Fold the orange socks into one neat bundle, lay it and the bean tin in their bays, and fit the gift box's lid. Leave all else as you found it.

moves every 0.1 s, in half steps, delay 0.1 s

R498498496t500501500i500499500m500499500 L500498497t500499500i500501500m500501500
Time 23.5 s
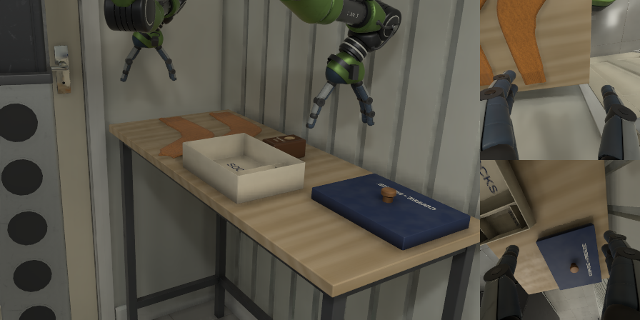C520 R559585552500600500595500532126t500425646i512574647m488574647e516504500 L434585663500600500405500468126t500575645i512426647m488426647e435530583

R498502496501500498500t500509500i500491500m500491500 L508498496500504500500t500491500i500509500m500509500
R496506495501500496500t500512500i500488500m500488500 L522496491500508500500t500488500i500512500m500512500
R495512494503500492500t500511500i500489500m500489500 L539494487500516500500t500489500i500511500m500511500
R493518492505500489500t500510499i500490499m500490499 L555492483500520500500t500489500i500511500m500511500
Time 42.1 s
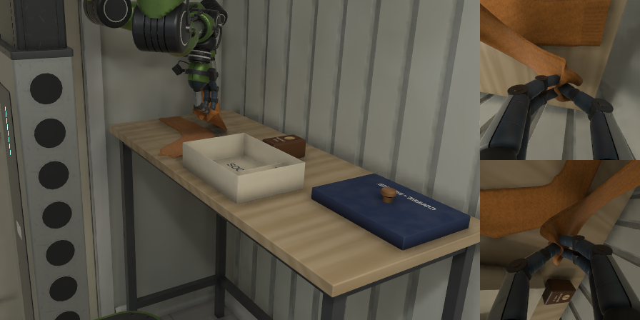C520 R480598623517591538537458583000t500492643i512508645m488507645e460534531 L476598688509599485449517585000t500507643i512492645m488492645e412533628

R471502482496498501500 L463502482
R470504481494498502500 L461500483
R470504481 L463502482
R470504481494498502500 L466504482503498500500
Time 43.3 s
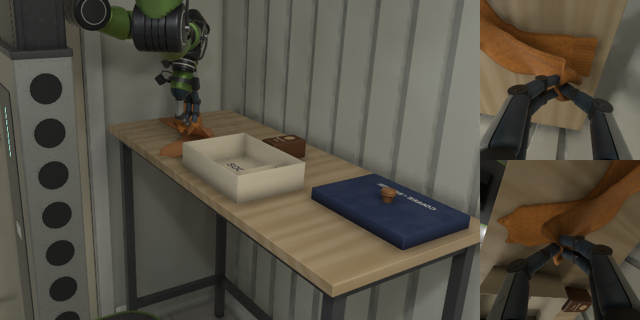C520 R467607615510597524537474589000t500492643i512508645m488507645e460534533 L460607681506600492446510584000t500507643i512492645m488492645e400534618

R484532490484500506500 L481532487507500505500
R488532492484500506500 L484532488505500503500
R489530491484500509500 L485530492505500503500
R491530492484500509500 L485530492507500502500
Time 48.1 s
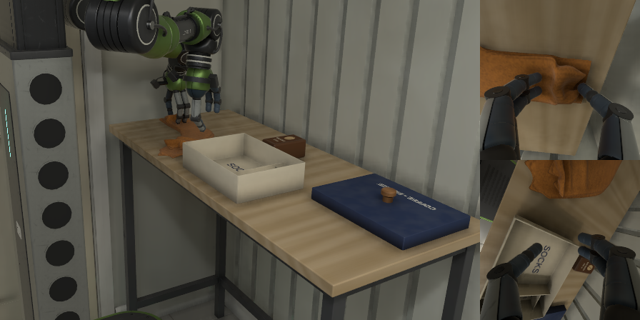C520 R483594583515589543531455583055t500464646i512535646m488536646e446528496 L452621681503600496446504584055t500536645i512465647m488465646e398534617

R567494410497496500500
R569494408497496500500 Lt500501500
R566494408496496498500
R567494407494496500500
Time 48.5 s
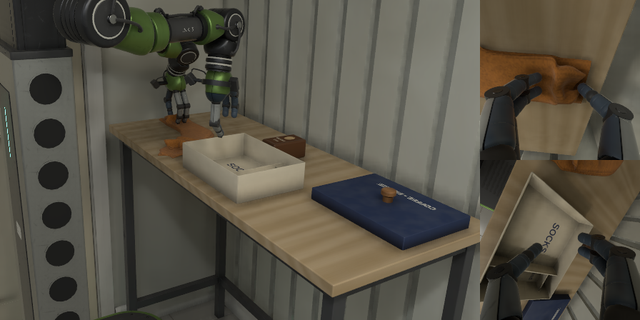C520 R496593566513590542529456585055t500464646i512535646m488536646e430526501 L452621681503600497446504584055t500536645i512465647m488465646e398534617

R567496407494496500500
R567496410494496500500
R564496409494494500500
R563496411492494499500
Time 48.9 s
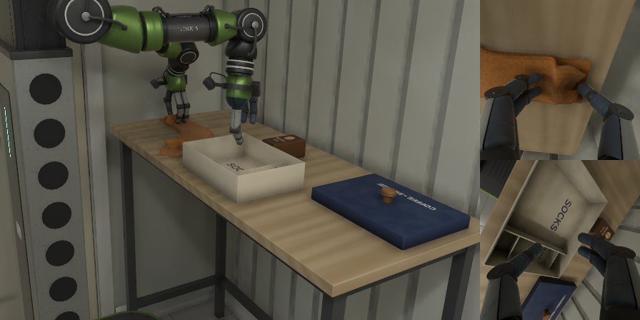C520 R505592553512591541527458586055t500464646i512535646m488536646e425526511 L452621681503600496446504584055t500537645i512465647m488465646e398534617

R565496407490492501500
R568498401486492502500
R572500394484490503500
R572502394481488503500
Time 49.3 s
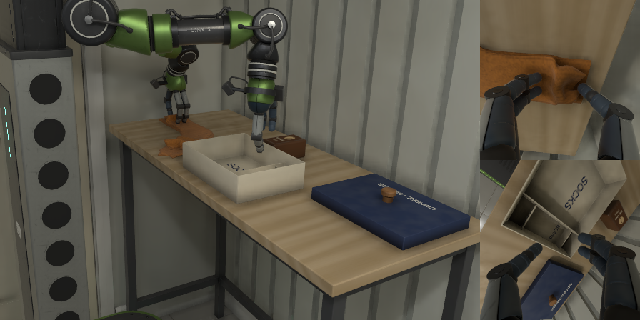C520 R517591535509593536523462590055t500464646i512535646m488536646e432530524 L452621681503600496446504584055t500537645i512465647m488465646e398534617

R571502396481488503500
R568500398481488503500
R563500402483490502500
R557498410483490502500
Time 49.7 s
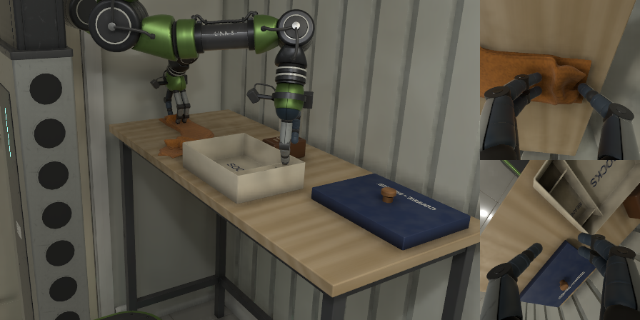C520 R529592517505596528517472594055t500464646i512535646m488536646e445533527 L452621681503600496446504584055t500537645i512465647m488465646e398534617

R552500420483490502500
R547498432486492502500
R541498443487492501500
R527498464
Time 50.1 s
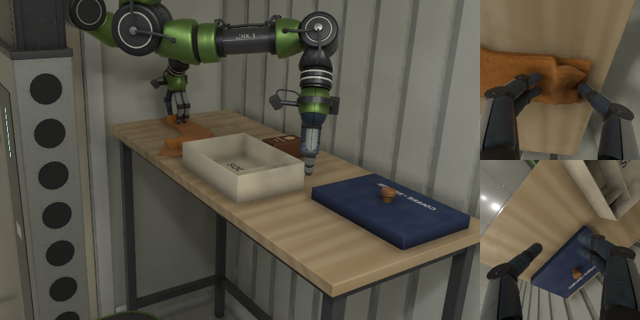C520 R537592505502598521513479597055t500464646i512535646m488536646e453534527 L452621681503600496446504584055t500537645i512465647m488465646e398534617

hold
hold
hold
R497498500 Lt500500501
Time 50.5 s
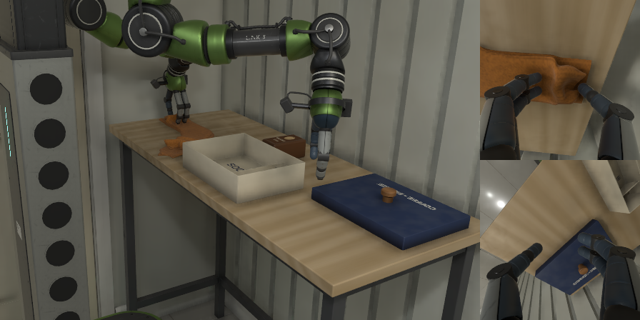C520 R540592500502598518510482598055t500464646i512535646m488536646e457534526 L452621681502600497446504584055t500537645i512465647m488465646e398534617

hold
hold
hold
R497498503
hold
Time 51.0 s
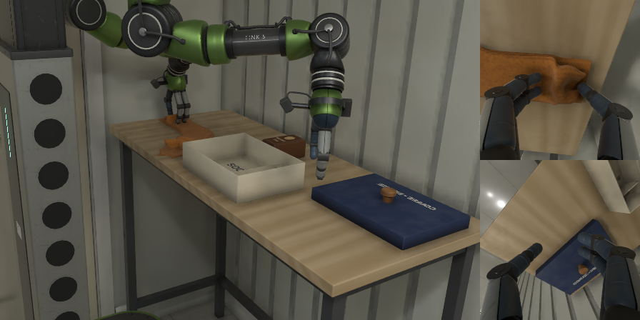C520 R540592500502598517510483598055t500464646i512535646m488536646e457534526 L452621681502600497446504584055t500537646i512465647m488465646e398534617

hold
Lt500501499
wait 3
L500502497t500495500i500505500m500505500
L503504495
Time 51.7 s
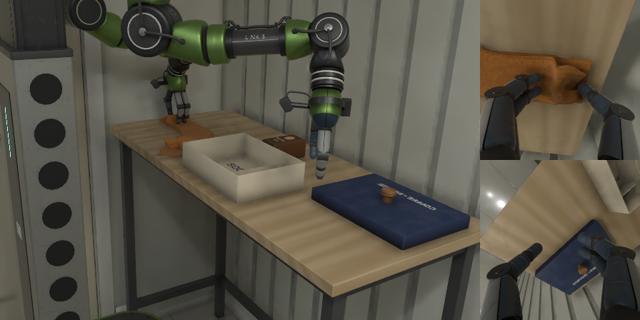C520 R540592501502598517510483598055t500464646i512535646m488536646e457534526 L452621681502600496446504584055t500537645i512465647m488465646e398534617

L505504490i500505500
L505506490t500496500i500505500m500505500
Lt500496500i500504500m500504500
Lt500496500i500503500
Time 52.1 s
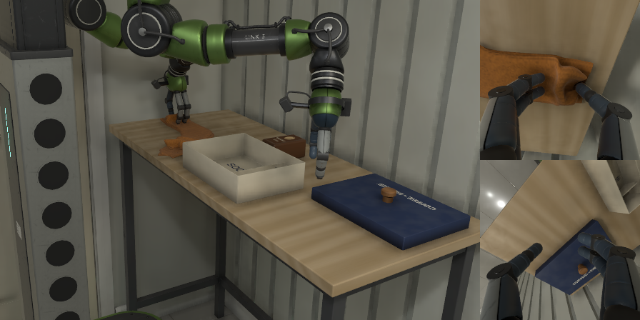C520 R540592501502598517510483598055t500464646i512535646m488536646e457534526 L453621680502600497446504584046t500533645i512470646m488470646e398534617

Lt500499500i500501500m500501500
Lt500496500i500503500m500503500
Lt500493499i500506499m500506499
hold
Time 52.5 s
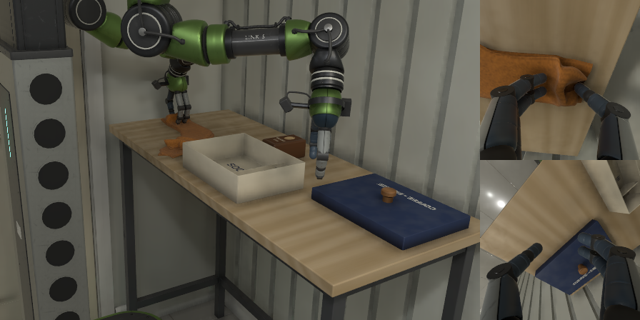C520 R540592501502598517510482598055t500464646i512535646m488536646e457534526 L453621679502600497446504584041t500530645i512473646m488473646e398534617

Lt500493499i500506499m500505499
Li500505500m500504500
Lt500498500i500503500m500502500
hold
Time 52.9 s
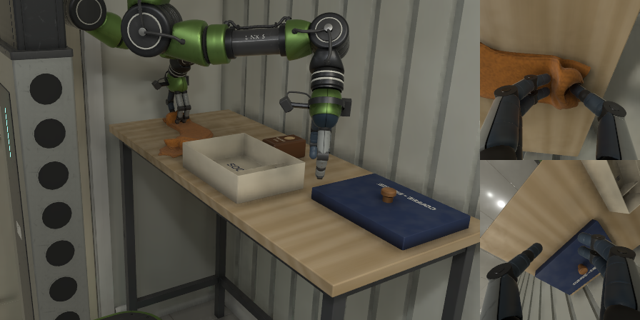C520 R540592501502598517510483598055t500464646i512535646m488536646e457534526 L453622679503600496446504584027t500523644i512479646m488478645e398534617

L499502496t500497500i500504500m500504500
L502502493t500496500
L502502490
L504502489t500496499i500504499m500504499
Li500504500m500503500
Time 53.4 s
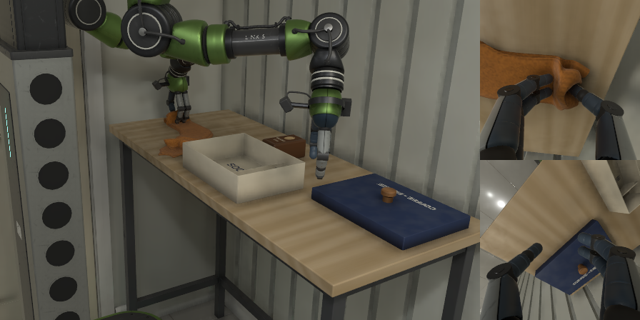C520 R540592501502598517510483598055t500464646i512535646m488536646e457534526 L454622678503600496446504584021t500520644i512482645m488482645e398534617

Lt500497500i500503500m500503500
hold
Lt500497500i500502500m500502500
Li500503500m500502500
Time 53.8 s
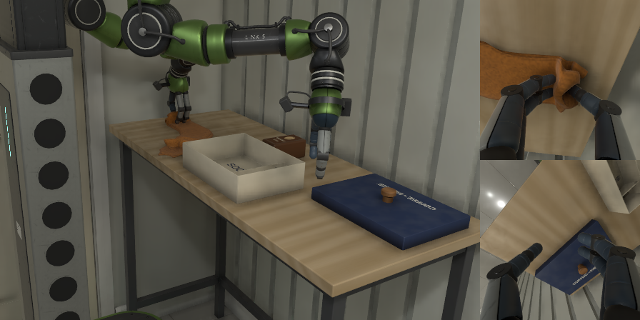C520 R540592501502598517510483598055t500464646i512535646m488536646e457534526 L454622677503600496446505584013t500516643i512486645m488486645e398534617

Lt500497500m500502500
hold
Li500502500m500502500
L497502497t500497499i500503500m500503500
L500502494
L502502493t500497499i500503499
L502502493m500502500
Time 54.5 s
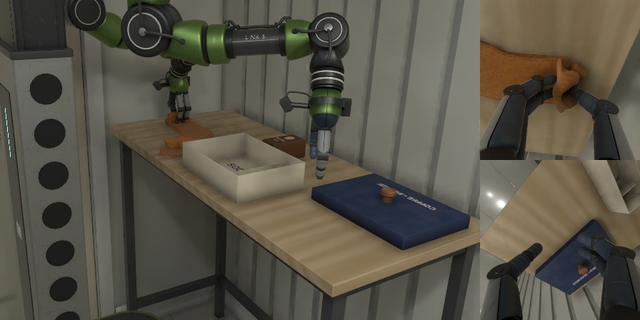C520 R540592501502598517510483598055t500464646i512535646m488536646e457534526 L455622677503600496446505584009t500514643i512488645m488488645e398534617

Lt500497500i500502500
Lm500501500
Lm500501500
Lt500497499i500502500
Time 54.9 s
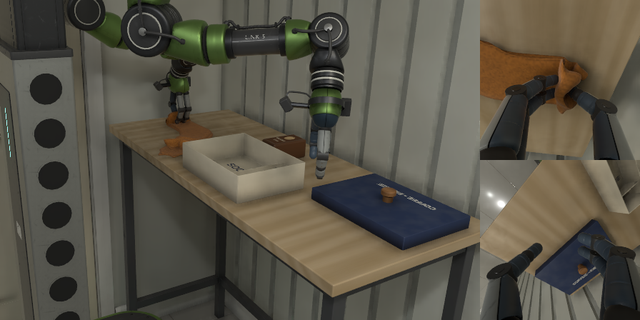C520 R540592501502598517510483598055t500464646i512535646m488536646e457534526 L455622676503600496446504584004t500512644i512491645m488491645e398534617

Lm500502500
hold
L499494496503500500500t500497499i500502500
L500484494505502503500
L502470490510506505500
L505460488511508506500t500497499
L507456486511508506500i500502499m500502499
